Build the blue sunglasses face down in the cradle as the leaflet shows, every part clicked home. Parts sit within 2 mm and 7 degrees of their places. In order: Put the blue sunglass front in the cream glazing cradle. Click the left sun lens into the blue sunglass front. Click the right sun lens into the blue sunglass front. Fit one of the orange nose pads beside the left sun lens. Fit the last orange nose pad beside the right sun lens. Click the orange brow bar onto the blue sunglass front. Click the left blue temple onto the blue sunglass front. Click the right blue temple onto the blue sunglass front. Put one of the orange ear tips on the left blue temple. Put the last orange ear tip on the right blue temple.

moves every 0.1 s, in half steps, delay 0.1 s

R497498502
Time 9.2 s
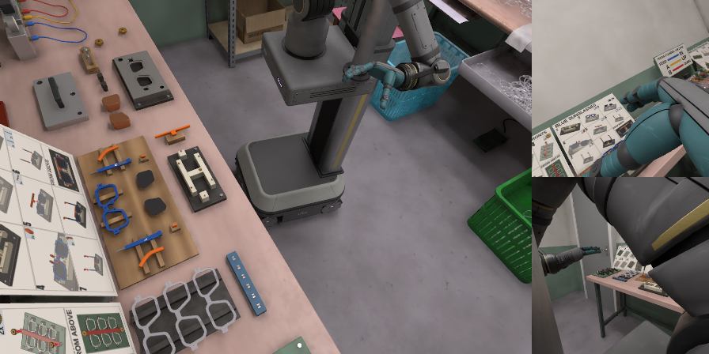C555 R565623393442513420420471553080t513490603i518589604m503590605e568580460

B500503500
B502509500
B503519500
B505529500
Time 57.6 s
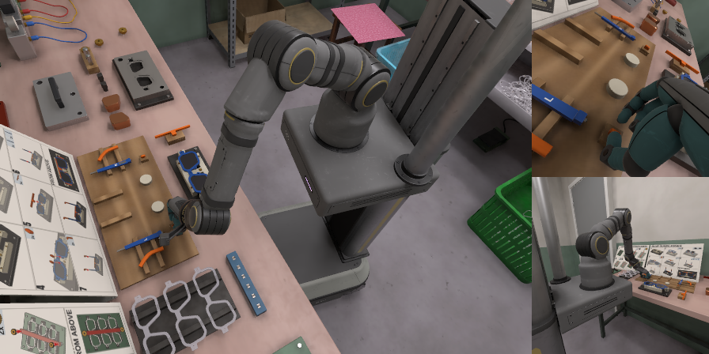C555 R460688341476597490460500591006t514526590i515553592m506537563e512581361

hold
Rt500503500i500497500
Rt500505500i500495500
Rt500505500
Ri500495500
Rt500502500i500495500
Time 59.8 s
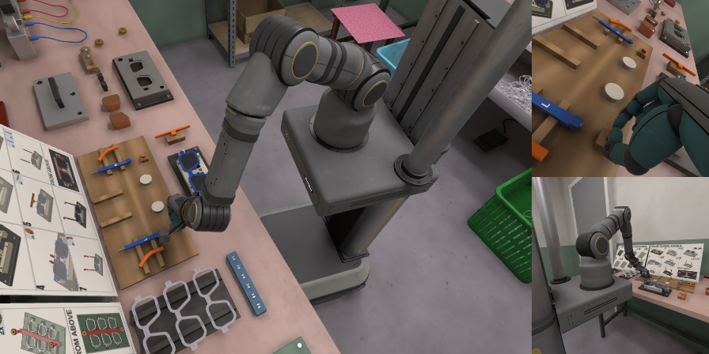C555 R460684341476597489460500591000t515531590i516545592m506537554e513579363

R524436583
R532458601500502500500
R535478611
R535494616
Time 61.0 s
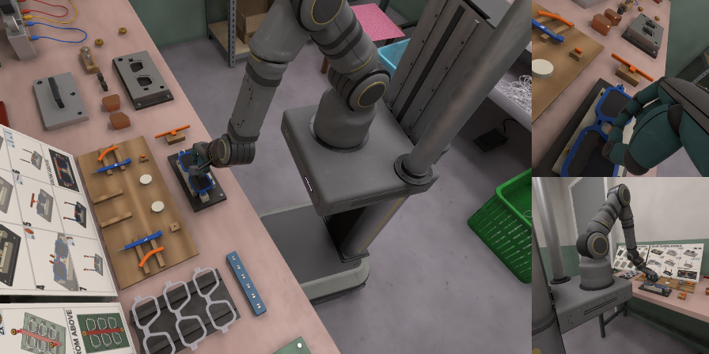C555 R471680376476597489460500592000t515531590i516545592m506538553e521564376

hold
hold
hold
R499502503500494500500
R499502503500490500500
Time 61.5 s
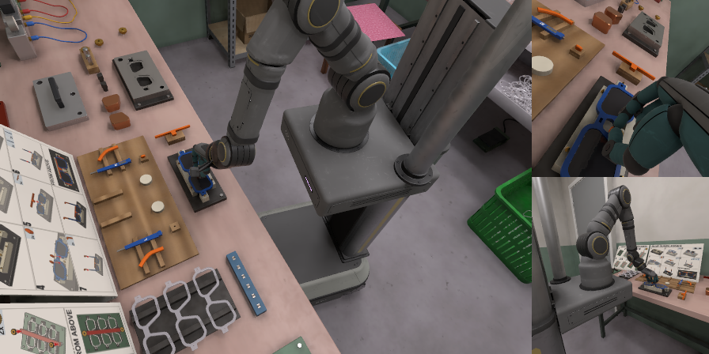C555 R471681376476597489460500592000t515531590i516545592m506538553e520565376

R501504502500490500500
R500504500
R500506500
hold
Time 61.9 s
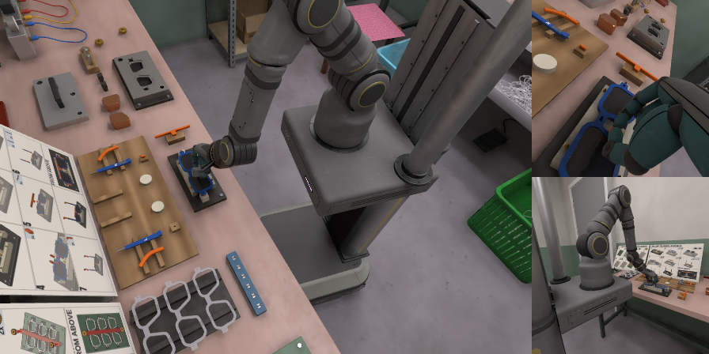C555 R471682376477597488456500590000t515531590i516545592m506538553e520565376

R498504501
R498504501
hold
hold
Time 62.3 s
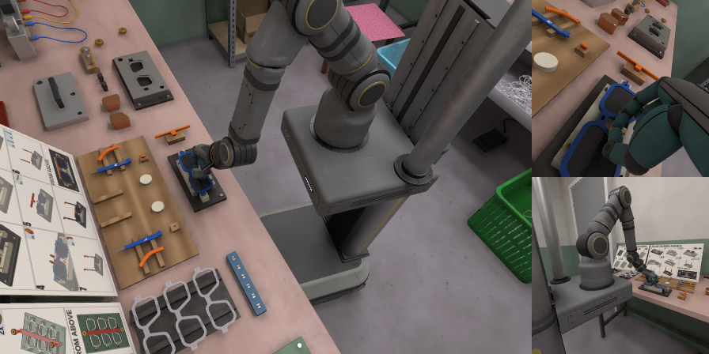C555 R471683376477597488456500590000t515531590i516545592m506538553e520565376

hold
hold
hold
R500502500
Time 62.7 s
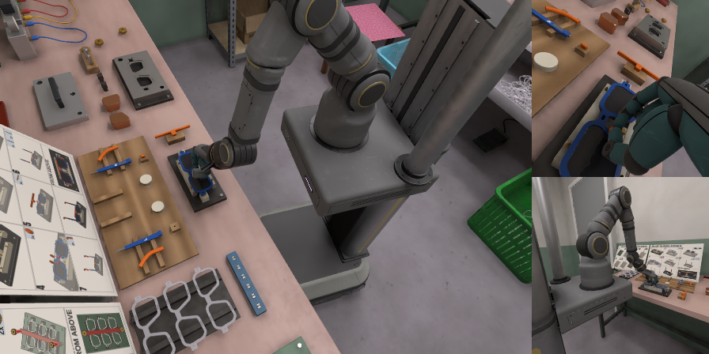C555 R471683376476596488456500590000t515531590i516545592m506538553e520566376

hold
hold
Rt500507497i500495498
Rt501510494i501491495m500500501
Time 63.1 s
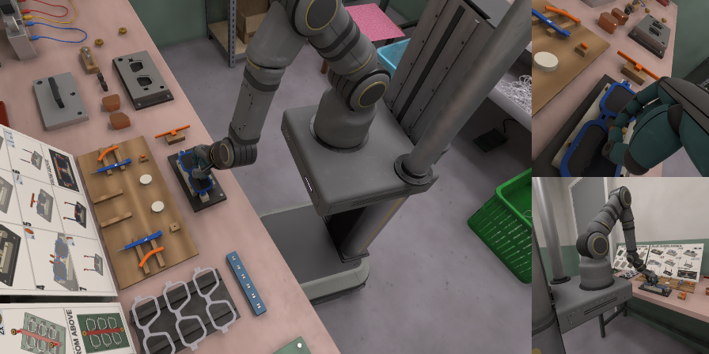C555 R471683376476596488456500590000t515531590i516545592m506538553e520566376

Rt501513492i502489493
R498506501m499500500
R498508501m500500499
R501512502
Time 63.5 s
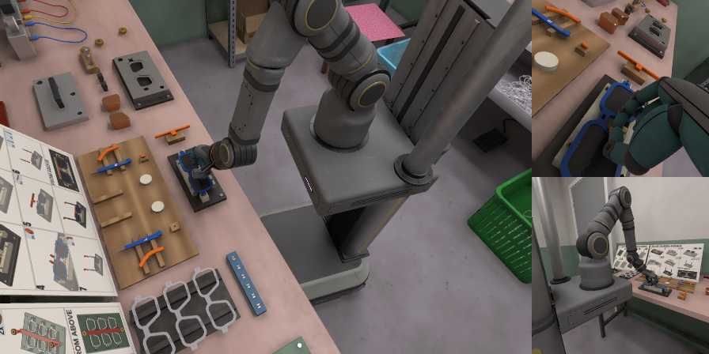C555 R471683376476596488456500590000t515531590i517545592m505538553e519566375

R501514502t502513493
R501516502
hold
hold
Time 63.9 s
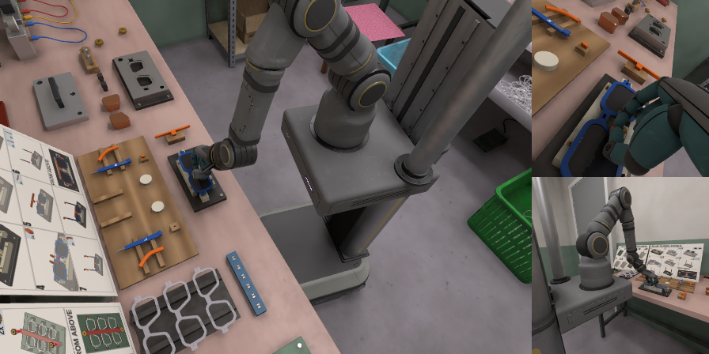C555 R471684376476596488456500590000t514531589i517545591m506538553e519566375

hold
R498510501
Rt502512495i502487492
hold
Rt501509496i501490494
R498504501t501503499i501496498
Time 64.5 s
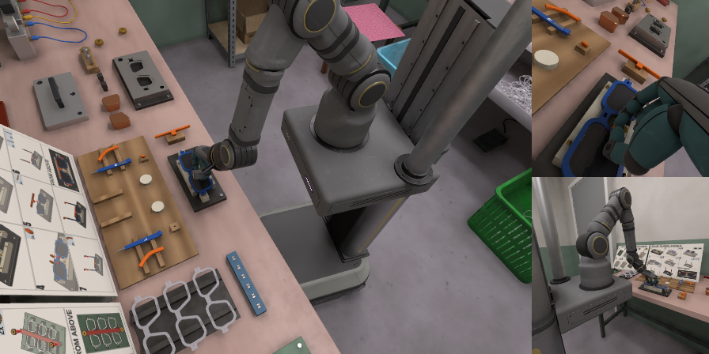C555 R471684376476596488456500590000t515532589i516545592m506538553e519566375

R498500501t500499500i500501500
hold
Rt500498500i500503500
Rt500497500i500503500
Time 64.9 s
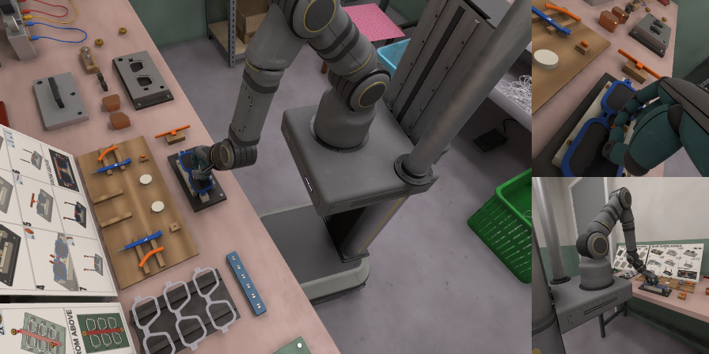C555 R471684376477597488456500590000t515531589i516546592m506538553e519566375

Rt500496501i500503500
Ri499504500m500499502
Rt500499501m500500505
Rt500500501i499502500m500500505
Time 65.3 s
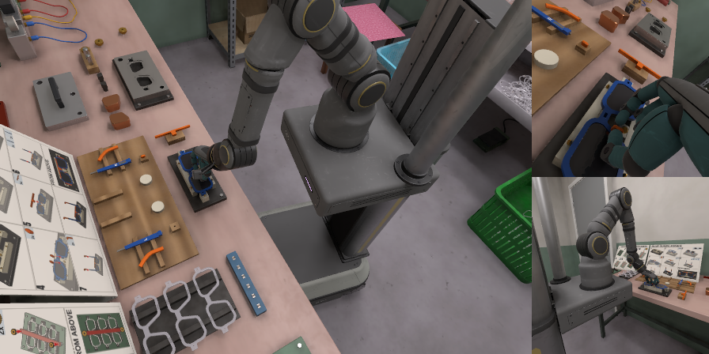C555 R471684376477597488456500590003t515527589i516550592m506538553e519566375

Ri499501500m500500505
R500498500t500499501i499501500m500500505
R500492500m500499504
R497484502
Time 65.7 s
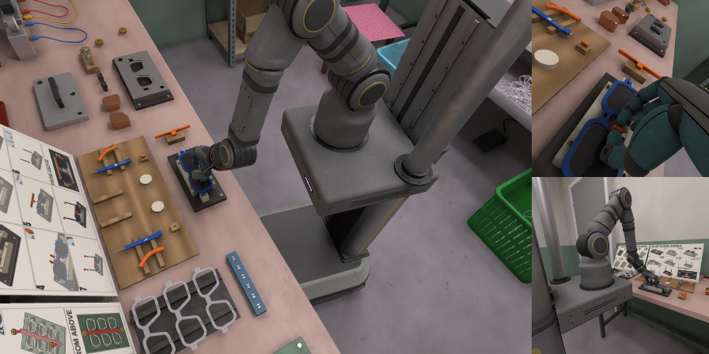C555 R471684376477597488456500590004t515527590i515552592m506537559e519566375

R483472507
R462464514
R429462529500502500500
R402466546500504500500
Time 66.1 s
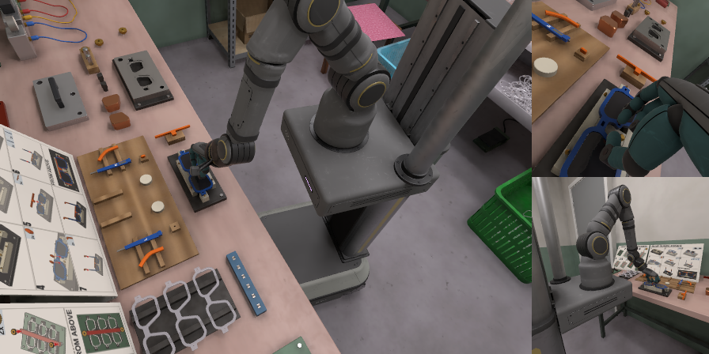C555 R469680376477597488456500590005t515527591i515552592m506536562e521564377

R382474560500506500500
R376480565500506500500
R380488563
R392496556500504500500
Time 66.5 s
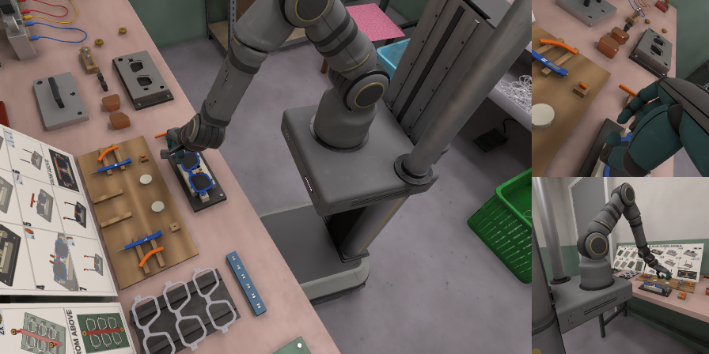C555 R453676384477597489458500591005t515526591i515552592m506536562e517566381

R412510543
R435522527
R460522515
hold
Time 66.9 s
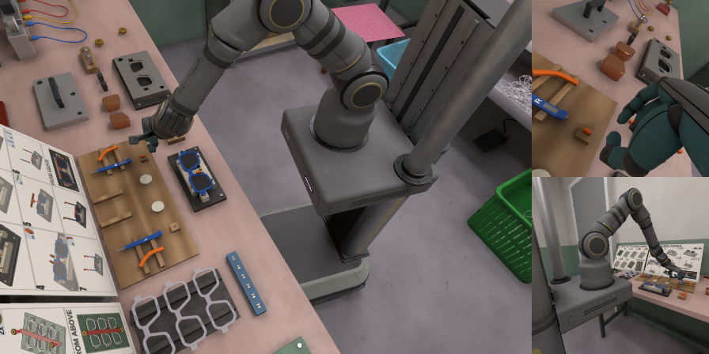C555 R439676391477597489460501592005t515526591i515552592m506536562e510572385

hold
hold
hold
hold
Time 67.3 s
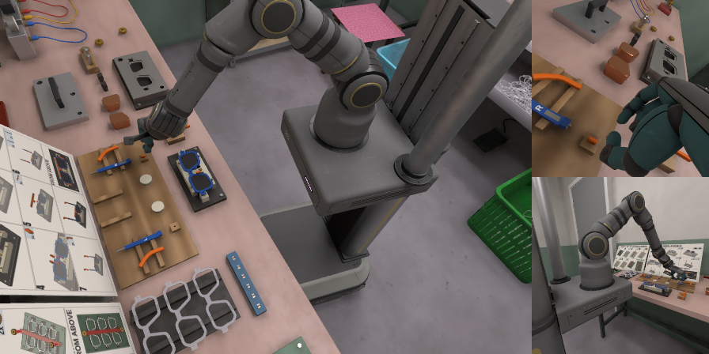C555 R435679392477597489460500592005t515526591i515552592m506536562e508574385

hold
hold
R500498500
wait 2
R496514497
R492528498
R488540495
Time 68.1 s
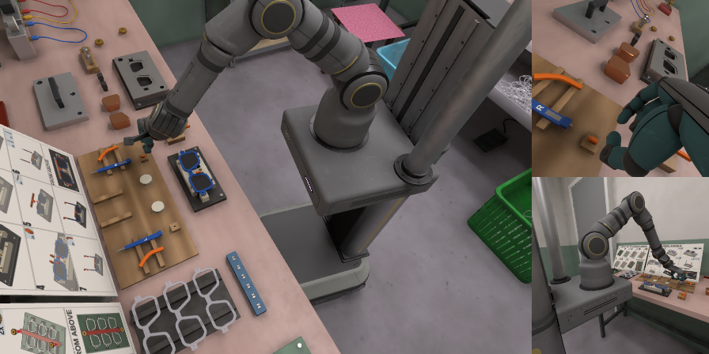C555 R435679392477597489460500592005t515526591i515552592m506536562e508574385

R489544497
R491538496
R494532497
R495522498
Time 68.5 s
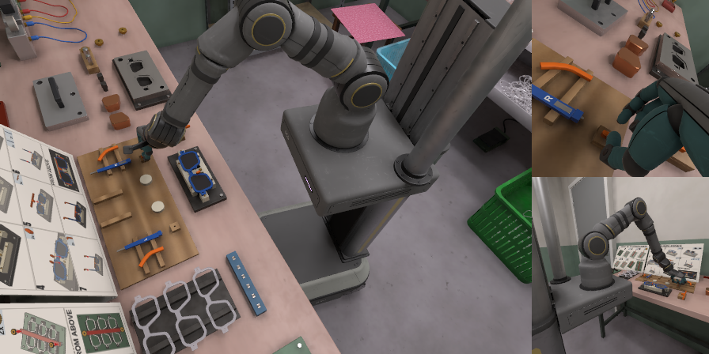C555 R434686391477597489460500592005t515526591i515552592m506536562e505579384

R497516499
hold
R498504501
hold
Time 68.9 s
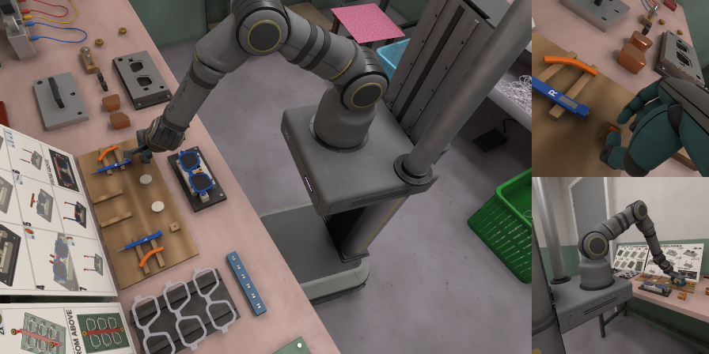C555 R433688391477597489460500592005t515526591i515552592m506536562e503581383

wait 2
Rt500505500i501495500
hold
Ri501495500
Rt500503500i500495500
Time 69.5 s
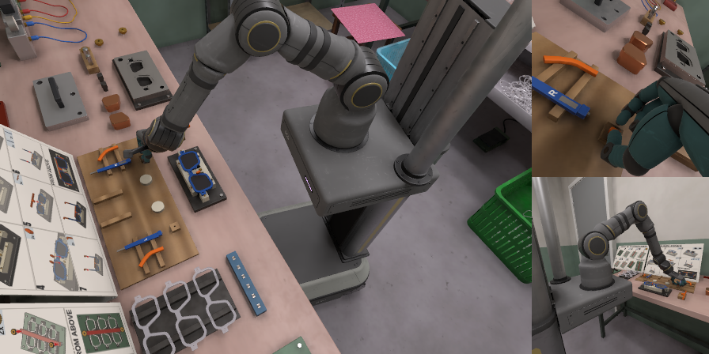C555 R433689391477597489460500592001t515530591i515549592m506536562e503581383

Rt500502500i500495500
Rt500503500i501495500
Rt500501498i500499498
Rt501503497i501497497m500500498
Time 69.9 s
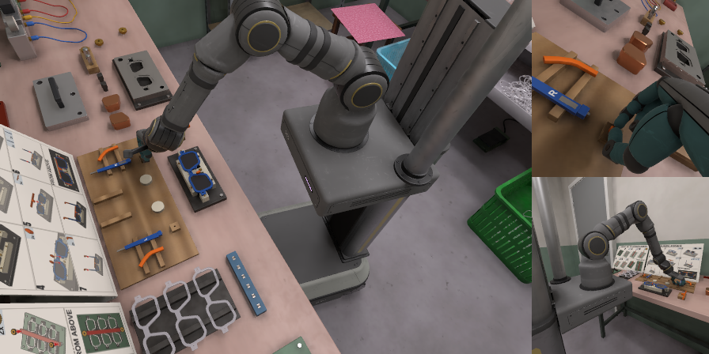C555 R433688391477597489460500592000t515531592i516545593m506536562e503581383

Rt501504497i501496497m500500497
hold
Rt500505498m500500497
Rm500500497
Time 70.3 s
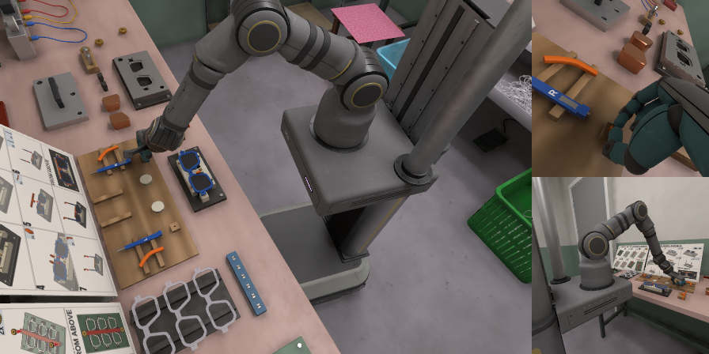C555 R433689391477597489460500592000t515531590i516545592m506536560e503581383

hold
R500492500m500500497
R500476500
R508456498
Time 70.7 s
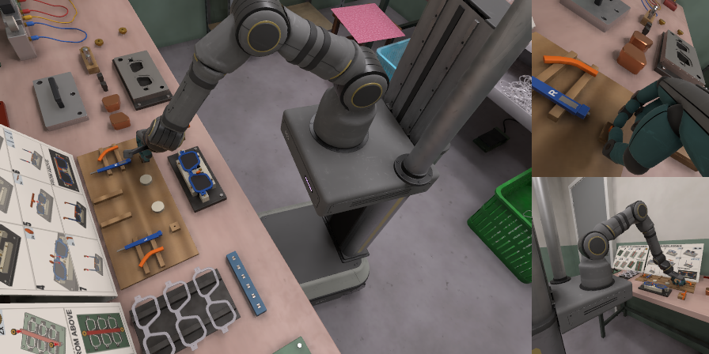C555 R433689391477597489460500592000t515531591i517545592m506536556e503581383

R522432494i500495497m500501498
R546424488500502500500
R572430480
R593448473
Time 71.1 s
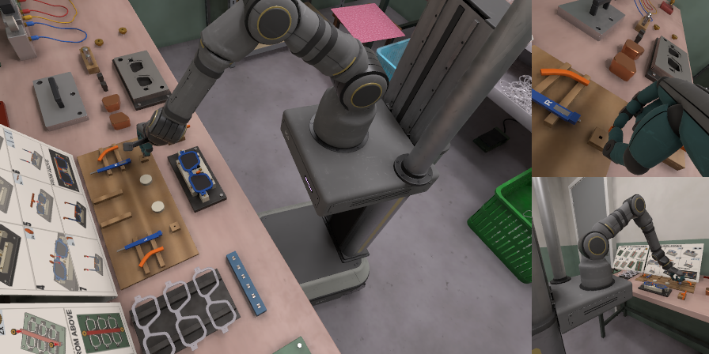C555 R436680390476597489460500592000t515531591i516545592m506537553e508574384

R609468469
R615486467
R617500467
R607514470
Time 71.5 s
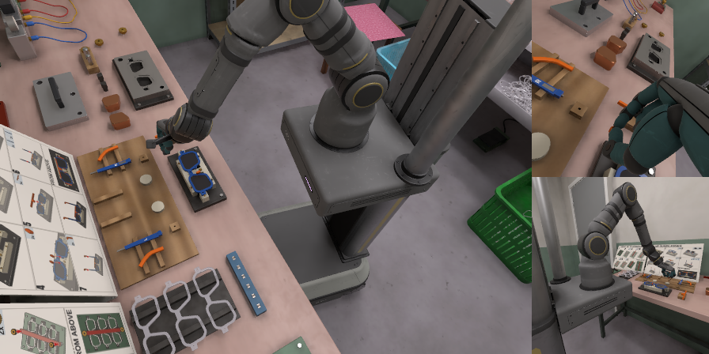C555 R451673386476596489461500592000t515531591i516545592m506537553e518565383

R591528474
R565540482
R540546489
R519540496
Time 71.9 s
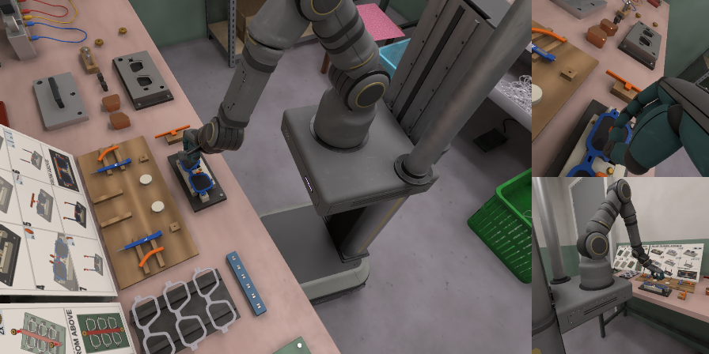C555 R466676381476597490461500592000t515531591i516545592m506537553e522562380

hold
hold
R500504500
R500502500498500501500
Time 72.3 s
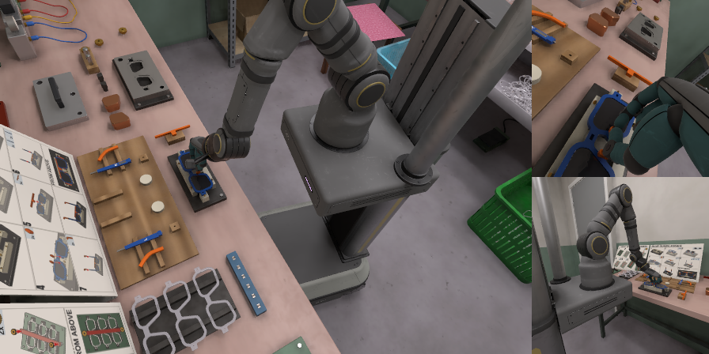C555 R469681381476597490461500592000t515531591i516545592m506537553e520565378

hold
hold
hold
hold
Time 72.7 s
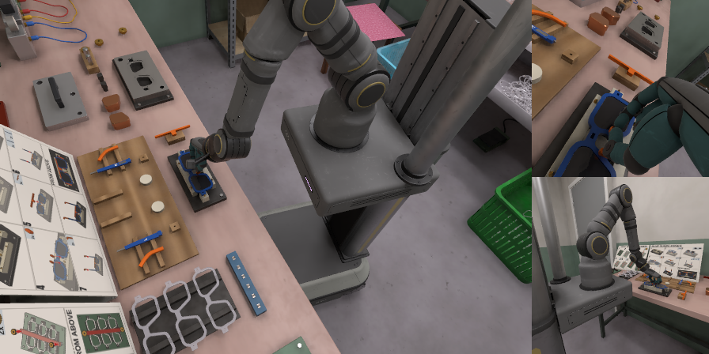C555 R469682381476596489461501592000t515531591i516545592m506537553e519565378

R498500501500498500500
R499500503500492500500
R499502503502490499500
R499504503
hold
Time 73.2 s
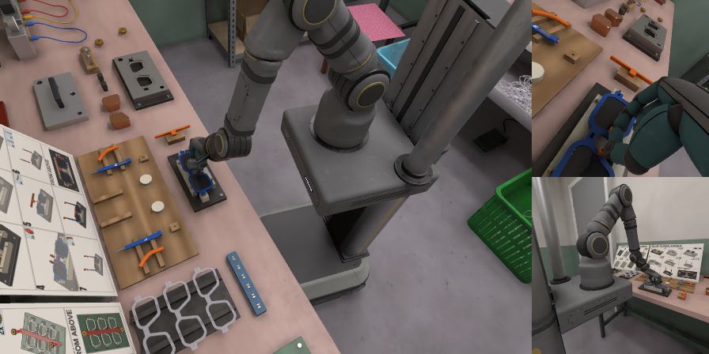C555 R469682381476597489457500591000t515531591i516545592m506537553e520565378

R500504500
R500504500
R500504500
R498504501
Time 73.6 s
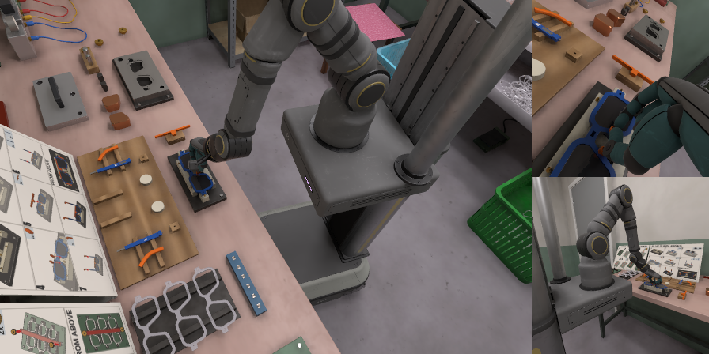C555 R469682381477597489456500590000t515531591i516545592m506537553e519565378

hold
hold
hold
R500500500497500499500t501506497i501494497
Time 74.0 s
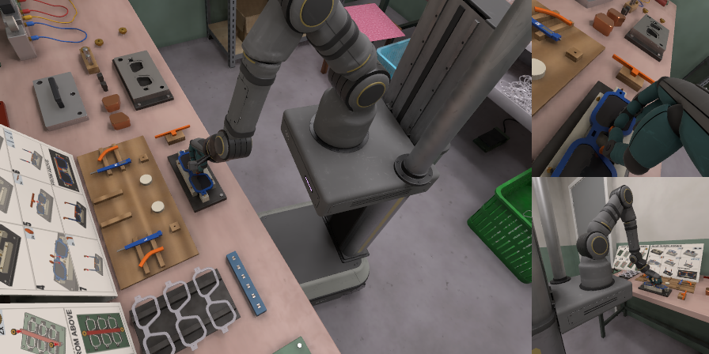C555 R469683381477597489457500590000t514531591i516545592m506537553e519566378

R499502503487500493500t502510494i502491494
R499502503477500488500t502513493i502489493
R499504503480500488500
R498508501486500492500i502488493
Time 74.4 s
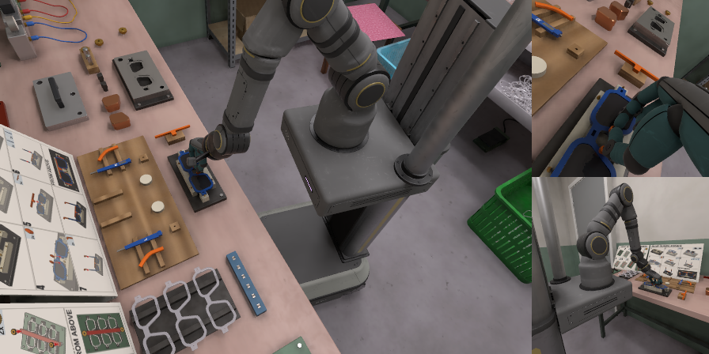C555 R469683381480596482457508590000t515531591i516545592m506537553e519565379

R498510501
R497514499
hold
hold
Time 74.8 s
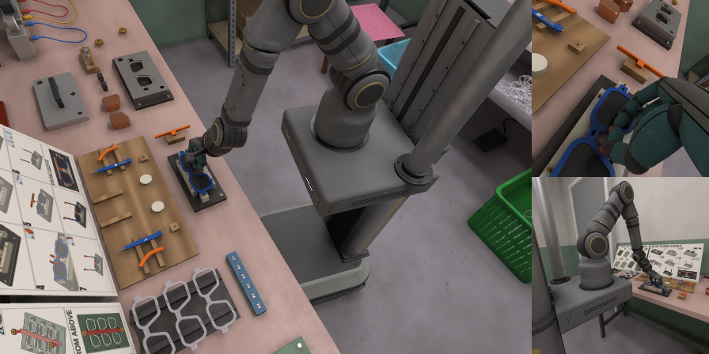C555 R469683381482596478457512589000t515531591i516545592m506537553e519564381

hold
R499506498t501510495i501491495
R499500498t500504499i500497499
Rt500499500i500501500
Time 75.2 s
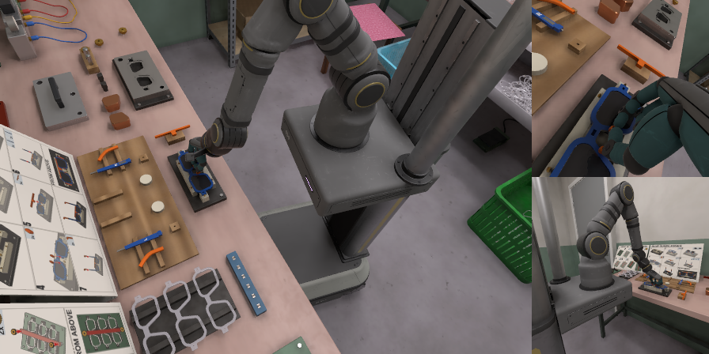C555 R469684381482596478457513589000t515531590i517545591m506537553e519564381

Rt500498500
R500500500t500497500i500502500
Rt500497500i500503500
Rt500497500i500505500
